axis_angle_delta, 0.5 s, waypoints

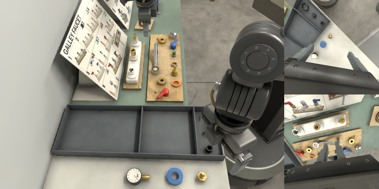R 511 -345 157, 1 -1 -100, -48 -88 0, 24. L 602 250 238, 0 0 -100, 0 100 0, 110. Camera 838 406 761, -22 -58 -78, -90 42 -7

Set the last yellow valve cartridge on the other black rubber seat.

right position: -4.5 14.2 -3.9; rotation: 0.69 0.24 -0.68 0.8
left position: 0.0 0.0 0.1; rotation: -0.20 -0.49 0.85 0.1
